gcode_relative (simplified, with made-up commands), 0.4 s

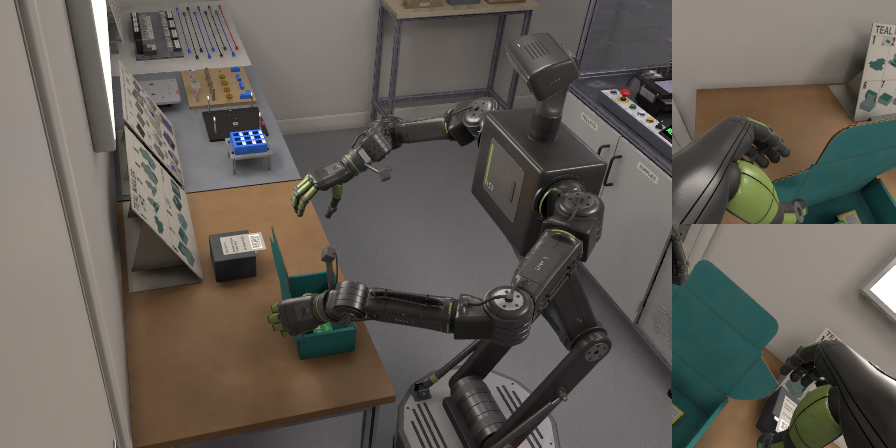R 515 -156 242, 35 6 -93, 92 14 36, 69, tips 15 5 125, 21 89 125, 4 89 125, -12 90 121, -27 91 109. L 632 116 193, -15 -70 -69, -99 5 16, 50, tips 15 -15 124, 21 -79 125, 4 -81 125, -12 -81 121, -27 -83 109. Base. Camera 908 1225 1278, -25 -76 -60, -96 28 4

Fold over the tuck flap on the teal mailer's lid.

T1 G91 G1 X5.1 Y15.1 Z32.4 A0.9 B-5.7 C1.6 S69.3
T2 G91 G1 X-5.3 Y-49.2 Z-37.1 A0.0 B0.0 C0.0 S26.1
T2 M100 (thumb) 0.6 -6.8 -1.3
T2 M100 (index) 0.0 5.1 -1.0
T2 M100 (middle) 0.0 3.5 -0.5
T2 M100 (ring) 0.0 2.4 0.0
T2 M100 (little) 0.1 2.1 0.0
